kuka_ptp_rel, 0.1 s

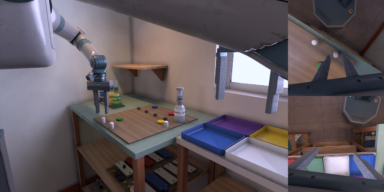R joints 55 51 -47 114 -105 111 -128, 541 -324 252, 0 0 -100, 0 100 0, 128. L joints 77 67 -122 139 50 -67 134, 325 329 76, -1 1 -100, -79 61 1, 41. Torso joints 834. Base. Camera 133 -619 374, 41 88 -23, 90 -43 -3

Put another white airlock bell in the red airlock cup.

; hold
